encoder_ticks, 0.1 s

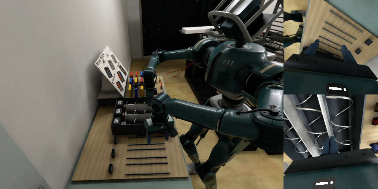R joints 77 38 -84 104 -100 90 77, 444 -142 95, 0 0 -100, -22 -98 0, 2. L joints 98 42 -102 95 -84 79 144, 497 186 148, 3 -6 -100, 100 4 3, 72. Torso joints 426. Base. Camera 640 605 678, -16 -82 -55, -97 22 -5
2924,2484,1091,3228,908,3074,2927,2,3167,2523,883,3128,1097,2948,3688,72,426,0,0,2048

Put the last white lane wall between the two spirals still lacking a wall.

2919,2484,1089,3227,902,3069,2927,0,3167,2524,882,3128,1097,2948,3688,72,426,0,0,2048
